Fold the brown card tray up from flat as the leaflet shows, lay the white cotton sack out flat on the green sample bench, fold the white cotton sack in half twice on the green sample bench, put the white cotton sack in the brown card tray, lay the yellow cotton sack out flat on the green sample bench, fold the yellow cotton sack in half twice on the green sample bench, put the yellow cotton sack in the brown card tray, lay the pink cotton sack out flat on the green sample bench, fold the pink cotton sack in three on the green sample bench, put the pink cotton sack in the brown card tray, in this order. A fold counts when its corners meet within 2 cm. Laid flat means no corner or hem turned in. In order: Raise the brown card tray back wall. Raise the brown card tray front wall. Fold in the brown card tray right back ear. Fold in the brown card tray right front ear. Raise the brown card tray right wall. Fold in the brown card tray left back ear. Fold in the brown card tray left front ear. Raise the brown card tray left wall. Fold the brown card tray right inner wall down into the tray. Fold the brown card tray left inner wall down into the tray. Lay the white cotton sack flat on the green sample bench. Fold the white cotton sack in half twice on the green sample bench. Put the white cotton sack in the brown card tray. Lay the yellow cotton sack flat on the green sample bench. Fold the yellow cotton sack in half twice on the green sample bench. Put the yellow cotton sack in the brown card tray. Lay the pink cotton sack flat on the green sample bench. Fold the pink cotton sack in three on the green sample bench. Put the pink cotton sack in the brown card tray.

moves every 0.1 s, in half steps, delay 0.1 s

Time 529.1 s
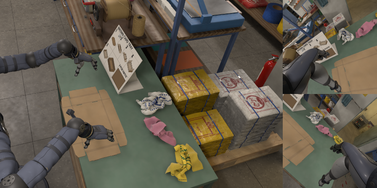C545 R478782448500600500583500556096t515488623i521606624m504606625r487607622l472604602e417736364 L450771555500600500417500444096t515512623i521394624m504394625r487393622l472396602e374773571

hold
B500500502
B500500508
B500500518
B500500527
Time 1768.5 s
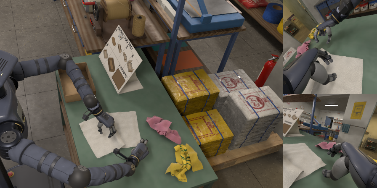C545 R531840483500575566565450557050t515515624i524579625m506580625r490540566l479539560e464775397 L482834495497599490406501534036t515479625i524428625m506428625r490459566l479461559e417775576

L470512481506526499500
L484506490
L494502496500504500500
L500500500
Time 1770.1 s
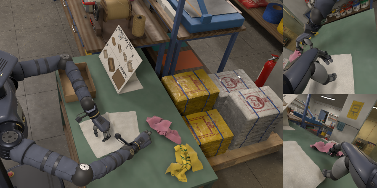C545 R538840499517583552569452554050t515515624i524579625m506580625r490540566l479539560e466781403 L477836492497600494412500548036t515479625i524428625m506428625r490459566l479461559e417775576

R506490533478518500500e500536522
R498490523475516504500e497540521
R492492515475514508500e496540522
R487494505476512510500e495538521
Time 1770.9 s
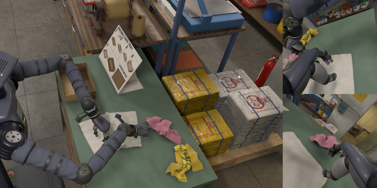C545 R534837503512598518583480553050t515515624i524579625m506580625r490540566l479539560e465796413 L477836492497600494412500548036t515479625i524428625m506428625r490459566l479461559e417776576

R473498482484500517500e494524514
R476498483488500515500e495520512
R480498488490498512500e496514509
R486498489491498509500e497510508
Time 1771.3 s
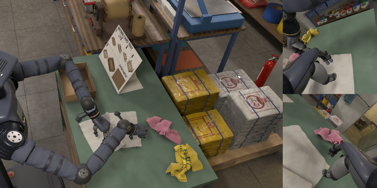C545 R528837499501600507584496554050t515515624i524579625m506580625r490540566l479539560e463801415 L477836492497600494412500548036t515479625i524428625m506428625r490459566l479461559e417776576

R492498493
hold
hold
hold
R501512502498506501500t500505500i500496500m500496500 L502516490502500499500t500497500i500503500m500503500
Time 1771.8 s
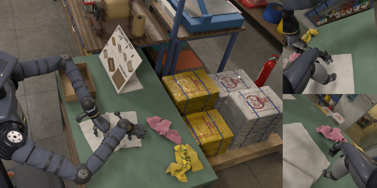C545 R526837497497600504584500555050t515515624i524579625m506580625r490540566l479539560e463802416 L477836492497600494412500548036t515479625i524428625m506428625r490459566l479461559e417776576

R501528502497512499500i500495500m500490500 L506534481505500497500t501490498m500504499r500500499
R501544502496516497500t500505500i500495500m500495500 L511548472507500496500t500498500m500502500r500501500
R501548502496516497500t500504500i500495500m500495500 L512554471505500497500t501490498i499504500m500505499r500500499e517524462
R501542502497510499500t500504500i500495500m500497500 L506548481504500498500t499503500i500500501m500500501r500500501
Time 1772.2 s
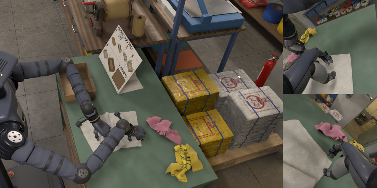C545 R526842498498600503588500548039t515519624i524575625m506572625r490540566l479539560e462805417 L479843489499600497412500548027t516472624i524431625m506431625r490460565l479461559e419779572

R500534500i500496500 L501534493t499503500i500499500m500499500
R498522501t500503499m500498499 L497524499t499506501
R498516501t501515496i499492498m500492497r500500498l500500498 L498516501
Rt500503500i500498500m500498500r500501500l501500500
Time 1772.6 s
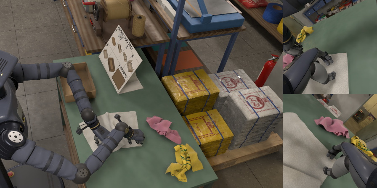C545 R526850498499600502590501544031t515523624i524570625m506569625r490540566l479539560e461807419 L480851486499600498412500548029t515475624i524431625m506431625r490460566l479461559e421783568

Rt501511498i499494499m500494499r500501498l500500498
Rt499493502i501504501m500504502r500500501l500500501 L501510502
Rm500504501 Lm500499501
Lt500502501i500499501
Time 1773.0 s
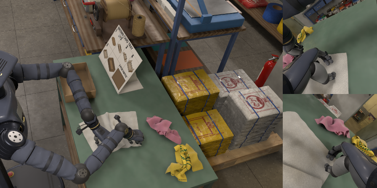C545 R526851498499600502590500544017t516532623i523565625m506564624r490541565l479539558e460808419 L480851486500600498412501548029t515475624i523431625m506431625r490460566l479461559e420784568

R503502501 L496508502
R506504504500498500500 L493506504500502500500
R509504509500496500500 L488504504501504502500t501502501
R514504513500494500500 L481504503501508502500i501500500
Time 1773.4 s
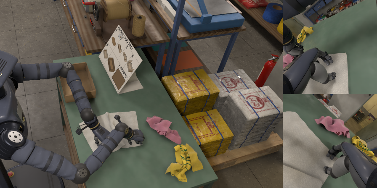C545 R527851498499600502589500545029t515524624i524569625m506569625r490540566l478539560e461808419 L479851486500600498413501549029t515475624i523431626m506431625r490460566l479461559e420784568

R515506517500492500500 L477502503500510500500
R516506519500490500500m500501501 L478502505500510500500
R517504516498490501500m500502501 L478504505501508502500t500503500
R517506516500490500500i499501500 L479504504501508502500i499500500
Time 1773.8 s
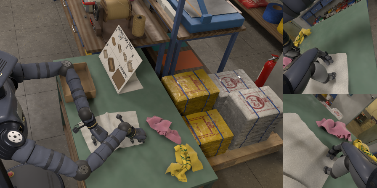C545 R530851501499600502587500550030t515524624i524569625m506568625r490540566l478539560e462807423 L475851487500600499416501554030t515475625i524431626m506430626r490460566l479461559e419783571

R516506519500490500500 L479504504498510501500
R515506517500492500500m501503501 L478504505498510501500t500502500
R516506519500492500500i500501500 L477504503500510500500
R518506518500490500500 L478504505501508502500
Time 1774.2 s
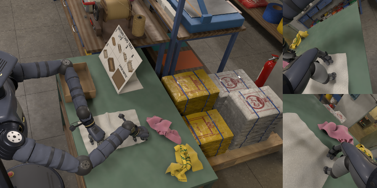C545 R533851505499600502583500556030t515524624i523569625m506568625r490540566l478539560e463805429 L470851487500600498420501560031t515476625i523431626m506430626r490460566l479461559e417783574

R517506516500490500500t501501500i501501500 L479504504501508502500t501501500
R513506512500494500500 L486502503500508500500m500500499
R508506507500496500500m500503501 L490502503i501500499
hold
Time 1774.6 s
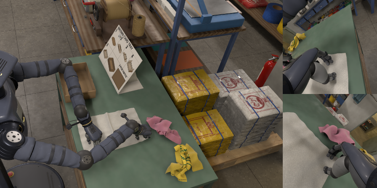C545 R537851508499600501579500561030t515524624i524570625m507569625r490540566l478539560e463803434 L466851488500600499424501565031t515476625i523431626m506431625r490460566l479461559e416782576

R501506502 L498502501m500500501
Lt500501500m500500501
Ri500499500m499502501 Li500500501
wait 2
Rt500501500
R500498500t499493501i500508500m500510501 L500496500t500508500i499493500m500492500
R500478500t499485500i500513500m500518500 L500476500t499516499i499484499m500484499
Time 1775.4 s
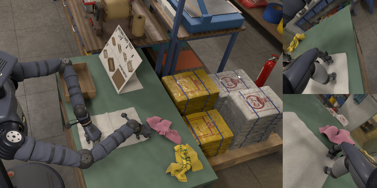C545 R537851509499600502579500561030t515524624i524569625m506570625r490540566l478539560e463802435 L465851488500600499424501565031t515476624i524431626m506431625r490460566l479461559e416782576

R496456493499500503500m500518500 L502454508501498502500t500512500i499486500
R483440480497502504500t500493499m500506499 L499440530502490504500t500506500i500494500m500494500
R468438464497502504500m500498500 L494440555503480505500
R458448452496502505500m500495500 L494448577505470509500t500499500m500502501e471454544
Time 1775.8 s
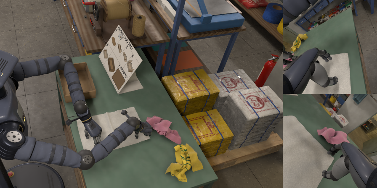C545 R536843507498600500579502561059t514511624i524581625m506587625r490540566l478539560e465800432 L465843491498600499422499563059t515490624i523416626m506416625r490460566l479461559e415777579

R449460445493504508500 L494458589505466511500m500501500
R448464441491504509500 L494462593507466510500
R448462441493504508500e495486437 L494462593507466510500
R444462443494504510500e494484440 L494462595505464511500
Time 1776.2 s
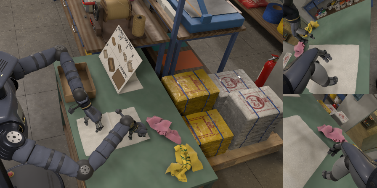C545 R526833495494600496581507559056t515511624i524582625m506583625r490540566l478539560e464800418 L464833510492600502410492542056t515489624i524417626m506418625r490460566l479461559e407769589

R437462447494502510500e492486444 L496464594503464510500
R425464455495502512500 L499466595500462509500
R417464461497504513500 L502464596498460510500
R413466466497504513500 L502466596498460510500
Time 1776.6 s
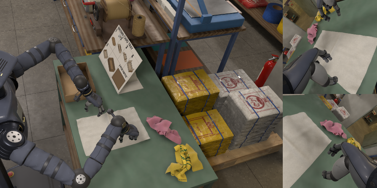C545 R512824484488599493581514556056t515511624i524582625m506583625r490540566l478539560e462797405 L463824530484599500402484515056t515489624i524417626m506417625r490460566l479461559e397763598

R418468468497504513500 L502468587497464508500e462480522
R435474475498502510500 L501476569496472506500
R457484482499502507500 L500484545498480505500
R480492492498500505500 L502492521
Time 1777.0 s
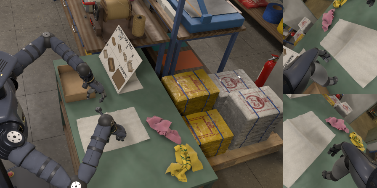C545 R494818477481598492582520554056t515511624i524582625m506583625r490540566l478539560e460796397 L463818548479598493403478490056t515489624i524417626m506417625r490460566l479461559e389760603

hold
L502500499502500499500
hold
hold
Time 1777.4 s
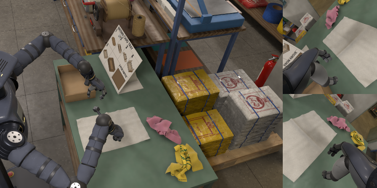C545 R492817476478597492581523554056t515511624i524582625m506583625r490540566l478539560e460795396 L463817551478597492404477485056t515489624i524417626m506417625r490460566l479461559e388759604

hold
hold
hold
R498500501
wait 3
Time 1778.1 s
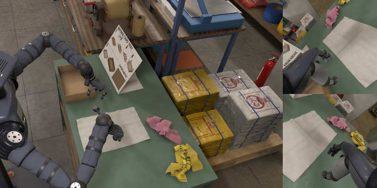C545 R492817476478597491581523554056t515511624i524582625m506583625r490540566l478539560e460795396 L463817551479597492404478485056t515489624i524417626m506417625r490460566l479461559e388759604

R507516510503502496500 L512516496501498497500
R515534521503506492500 L524534494503494492500
R524554533503510487500 L538556492505492488500
R531568543505510484500e497526520 L550570488507490483500
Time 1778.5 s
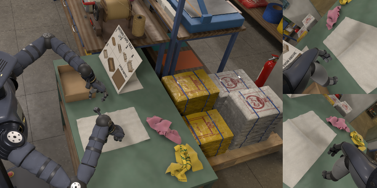C545 R494822480482598493584519552056t515511624i524582625m506583625r490540566l478539560e460797397 L467822550483598493403482482056t515489624i524417626m506417625r490460566l479461559e390761603

R533576546506510481500 L555576485509488482500
R532576544506512481500 L554574486509488482500
R527572540505510484500 L546570485507490483500
R522564534504508487500 L536564491506492486500e529538474
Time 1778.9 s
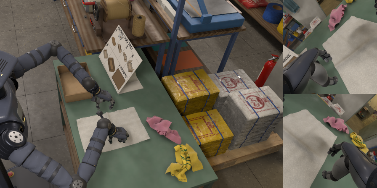C545 R502838489494600498589506545056t515511624i524582625m506583625r490540566l478539560e459804403 L479838547495600498404495474056t515489624i524417626m506417625r490460566l479461559e399769597

R512554519504506491500 L520554494504496491500e520528481
R503542505502502495500 L508544498502498495500e507522492
R500530500 L502532499
R500520500 L499520498
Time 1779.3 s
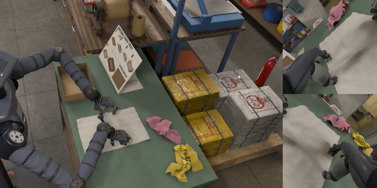C545 R504849493499600500590501543056t515511624i524582625m506583625r490540566l478539560e457810406 L483849546501600500404501471056t515489624i524417626m506417625r490460566l479461559e403776593

R500512500 L498510501
hold
hold
Rm501500500 L500502500
hold
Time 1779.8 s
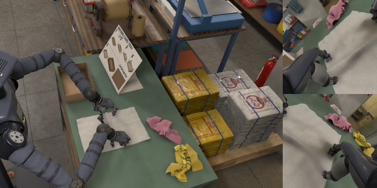C545 R504851493500600500590500543056t515511624i524582625m506582625r490540566l478539560e456811406 L483851546501600500404501471056t515489624i524417626m506418625r490460566l479461559e403778593

hold
R500502500
R500504500 L500506500
R500506500
R500508500 L498508501
hold
Lt500500501
Rt501500501m499500501
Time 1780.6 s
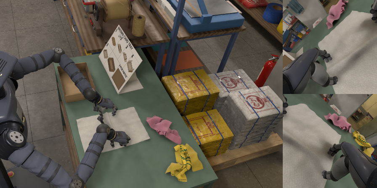C545 R504851493500600500590500543056t515511624i524582625m507582625r490540566l478539560e456812406 L483851546501600500404501471056t515488624i524417626m506417625r490460566l479461559e403778593

hold
Rt501501501
Rt501505500i500495500m500495500 Lt500496500i500505500m500505501
L501510502
R500510500i500495500m500495500 Li500505500m500505500
Rt500504500i500495500m500495500 Lt500496500i500505500m500506500
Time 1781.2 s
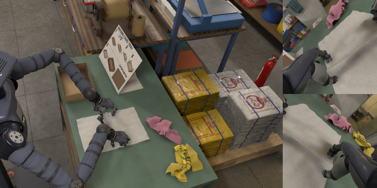C545 R504851493500600500590500543049t515514625i524578625m506578625r490540566l478539560e456812406 L483851546501600500404501471050t515487625i523422626m506421626r490460566l479461559e403778593

Rt500505500i500495500m500495500 Li500505500m500506500
Ri500495500m500495500 Lt501496500i500506500m500505500
Rt500505500i500495500m500496500 L501512502t501495500i500506500m500505500
Rt500505500i500496500m500496500 Li500506500m500505500
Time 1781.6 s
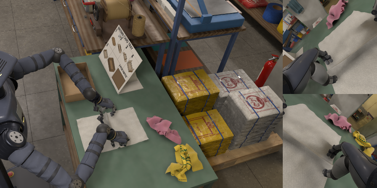C545 R504851493500600500590500543041t515516625i524572625m506572625r490540566l478539560e456812406 L483851546501600500404501471043t514486625i524428626m506428625r490460566l479461559e403778593

Rt501505500i500496500m500496500 Lt501494500i500506500m500505500
Rt501506499i500496500m500496500 Lt501494500i500506500m500505500
Ri500496500m500496500 L501510502t501493500i500506500m500505500
R503512501t500505500i500496500m500496500 Lt501493500i500506500m500505500
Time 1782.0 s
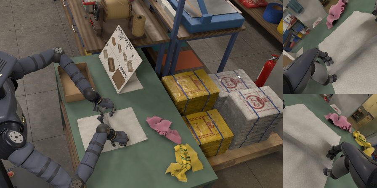C545 R504851493500600500590500543031t515521624i524567625m506567625r490540566l478539560e456812406 L483851546501600500404501471032t514482625i524436626m506434625r490460566l479461559e403778593

Rt500504500i500496500m500496500 Lt501493500i500506500m500505500
R499510498i500496500m500496500 Lt500493500i500507500m500505500
Rt500504500i500496500m500496500 Lt500493500i500507500m500505500
Rt500504500i500496500m500496500 L504512503t500493499i500507499m500505500
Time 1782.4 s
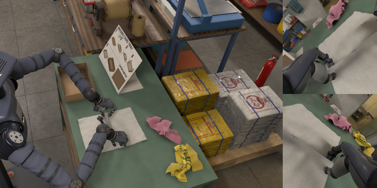C545 R504851493500600500590500543023t515524624i524561625m506562625r490540566l478539560e456812406 L483851546501600500404501471019t514476625i524443626m506441625r490460566l479461559e403778593

Rt500504500i500496500m500496500 Lt501492499i500507499m500505500
R503512501t500505500i500496500m500496500 L501512502t501493500i500506499m500505500
Ri500496500m500496500 Li500505499m500505500
Rt500505500i500496500m500496500 Lt501495500m500505500
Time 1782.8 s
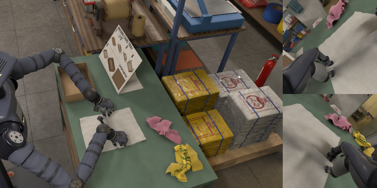C545 R504851493500600500590500543015t514527624i524556625m506558625r490540566l478539560e456812406 L483851546501600500404501471004t514468624i524451625m506448625r490460566l479461559e403778593

R502512499t501501500i500496500m500495500 Lt501494500m500505500
Ri500495500m500495500 Lt501497500m500501500
Ri500495500m500500499 Lt501492498i498504498m500503498r500500499
Ri500495500m500501500 Lt502486496i498506498m499505497r500500497l500499498
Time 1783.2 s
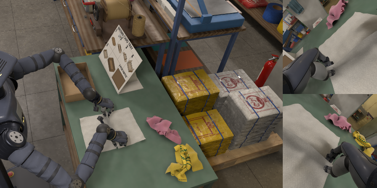C545 R504851493500600500590500543012t516527625i524552626m506555626r490540566l478539560e456812406 L483851546501600500404501471001t514467625i524452625m506450626r490460566l479461559e403778593

Rt500506499i499499499m500498499 Lt502479493i496509496m499509495l501500497
R502510499t500513497i498496498m500493498r500500498l501500498 L501510502t503475490i496512495m498512494r500500497l501500497
R502506499t501521494i497493497m499489496r500500497 L501504502t503475490r500500497l501499498
R500496500t502525492i497491496m499488495l501500497 L499496503r500500497l500500498
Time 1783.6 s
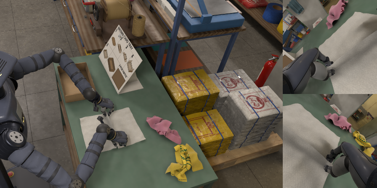C545 R504851493500600500590500543005t516532624i523549625m506554624r490540565l479539559e456812406 L483851546501600500404501471000t515465625i526453625m509450626r490460563l479461556e403778593

R495472498t502520493i497491496m499491496r500500497 L496472500r500500497l500500498
R491450496i498490496r500500497l500500498 L491448496t503474490r500500497l500500498
R490446494t502520493r500500497l500500498 L490446494l500499498
R491458496i498488495m500492496r500500497l500500498 L491460496r500499497l500499498
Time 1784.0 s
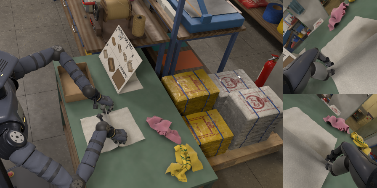C545 R503844492500600500591500543000t516535623i523549625m505550623r490540561l479539556e457810405 L482843546501600500404501471000t515466625i526454624m509450626r490460559l479460554e402775594

R497478499t501521492l500501498 L496478500l500499498
Rm500491496r500501497l500501498
R500500500t502521492m500490496l500501498 Lr499499499l500499499
Rl500501498
